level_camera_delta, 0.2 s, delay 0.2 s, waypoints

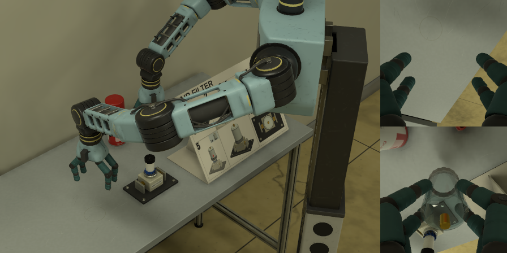R -116 1207 1702, -1 100 0, 97 1 24, 30, tips 20 -22 130, 19 24 131, -19 24 131, -19 -23 130. L -256 1161 1353, 1 100 0, 93 -1 -37, 81, tips 19 49 131, 19 -49 131, -19 -49 131, -19 49 131. Base. Camera 2161, 0 59 81, 100 -1 0

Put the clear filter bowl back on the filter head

R502464446500481499486t499530485i500454470m500455471r500544472 L500500500500500500500t500501500i500500500m500500500r500501500 B500500500
